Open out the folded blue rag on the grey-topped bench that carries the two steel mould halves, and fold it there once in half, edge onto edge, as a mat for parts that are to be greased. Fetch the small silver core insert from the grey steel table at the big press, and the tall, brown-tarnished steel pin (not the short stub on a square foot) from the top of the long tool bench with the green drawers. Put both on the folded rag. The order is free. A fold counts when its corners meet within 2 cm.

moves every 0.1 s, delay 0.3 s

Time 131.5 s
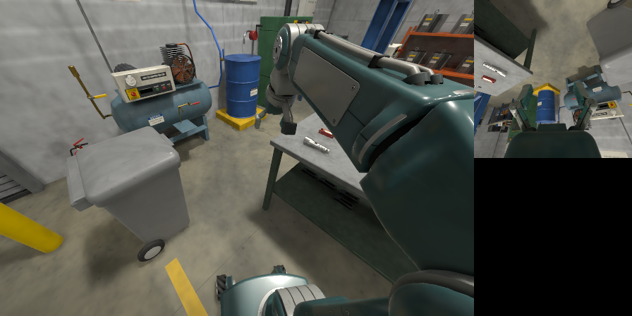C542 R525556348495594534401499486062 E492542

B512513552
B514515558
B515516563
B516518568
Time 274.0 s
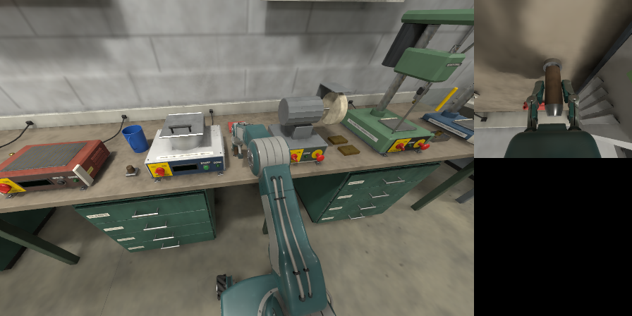C542 R501644430491591541403500477028 E492542

R501453499
R501438498
R502440494
R505442485
R508448476500501500500
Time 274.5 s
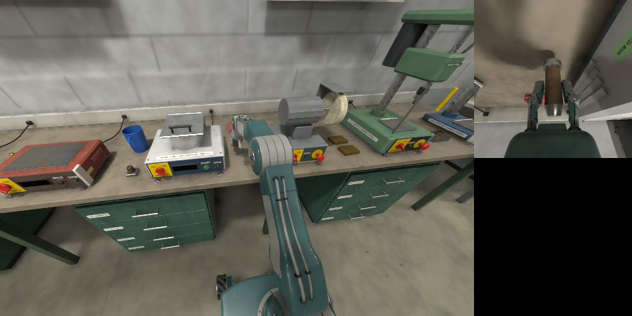C542 R501632430491591541403500477028 E492542

R511455467
R512461460499501500500
R514464456498502500500
R514466455
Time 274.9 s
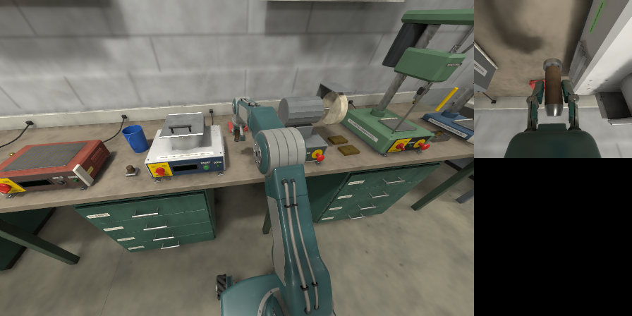C542 R504608420491591541402501478028 E492542

R515467454498501500500
R514467455498502500500
R514467455
R515466455499502500500
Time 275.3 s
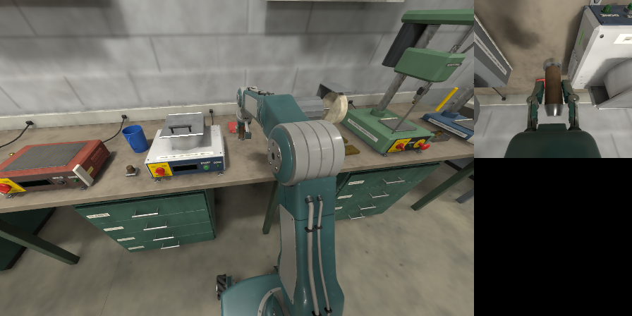C542 R509596404492592539402500480028 E492542

R515467455498502500500
R515466455
R514467455498501499500
R514467455
